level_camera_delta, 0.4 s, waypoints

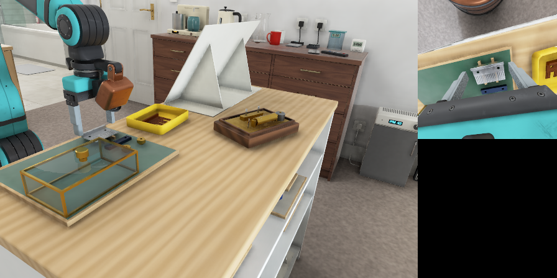R -262 289 675, 0 100 0, 51 0 86, 86. Camera 334, 2 42 91, 100 -5 0

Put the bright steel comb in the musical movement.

R499512499
